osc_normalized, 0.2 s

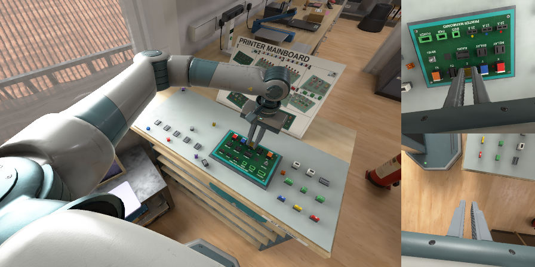R 343 -340 1087, 0 0 -100, 99 -16 0, 13. L 554 31 896, 0 0 -100, 16 99 0, 15. Base. Camera 123 32 1425, 56 28 -78, 45 -90 0

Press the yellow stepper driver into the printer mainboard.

[0.000, 0.000, 0.000, 0.000, 0.000, 0.000, 0.80, 0.004, 0.001, -0.036, 0.000, 0.000, 0.000, 1.00, 0.000, 0.000, 0.000]
